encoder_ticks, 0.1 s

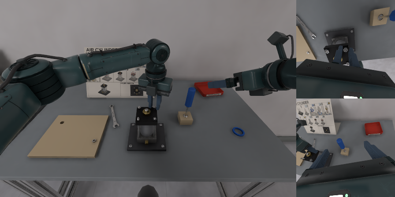R joints 100 80 -86 130 69 -53 -141, 483 -257 279, 77 28 -57, 34 -94 0, 110. L joints 93 6 -87 72 92 -94 -135, 498 -25 163, 0 0 -100, -37 -93 0, 20. Torso joints 355. Base. Head 0 38. Camera 116 0 496, 79 0 -62, 0 -100 0
3189,2960,1070,3528,2830,1440,445,110,3112,2115,1053,2867,3100,979,509,20,355,0,0,2048,2048,2480

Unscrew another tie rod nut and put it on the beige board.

3193,2959,1072,3526,2835,1436,444,110,3117,2115,1052,2867,3104,978,275,20,353,0,0,2048,2049,2479
